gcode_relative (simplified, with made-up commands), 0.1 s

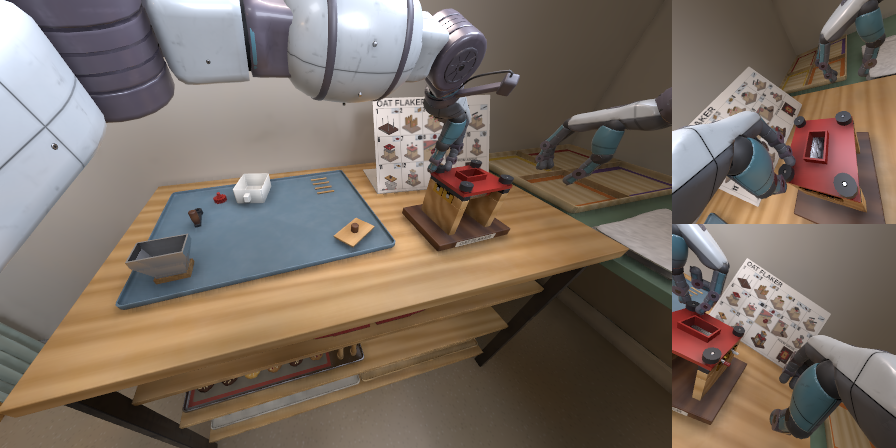R 704 -590 167, 11 5 -99, 99 11 11, 45, tips 22 25 153, 29 90 155, 6 91 154. L 759 -323 168, 0 0 -100, -75 67 0, 0, tips 8 -43 153, 37 -71 155, 9 -56 86. Camera 264 -9 397, 78 -8 -62, -11 -99 0

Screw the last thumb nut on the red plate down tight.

T1 G91 G1 X0.0 Y0.0 Z0.0 A0.0 B0.0 C0.0 S45.4
T2 G91 G1 X0.0 Y0.0 Z0.0 A0.0 B0.0 C0.0 S0.0
T2 M100 (thumb) -3.1 1.8 -0.1
T2 M100 (index) 2.5 -1.7 0.0
